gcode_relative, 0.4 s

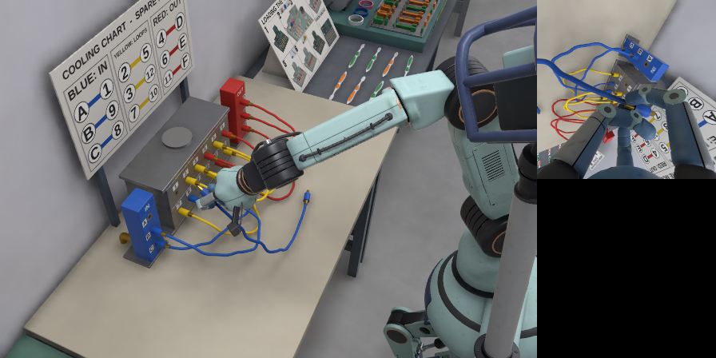R 531 242 1131, 63 -7 -77, 77 -7 64, 16, tips 0 28 101, 11 1 132, -9 0 131. Base. Camera 89 896 2014, 30 -63 -72, -91 -42 -1

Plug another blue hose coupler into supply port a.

G91 G1 X63.5 Y14.4 Z-78.5 A1.2 B14.3 C4.0 S1.1
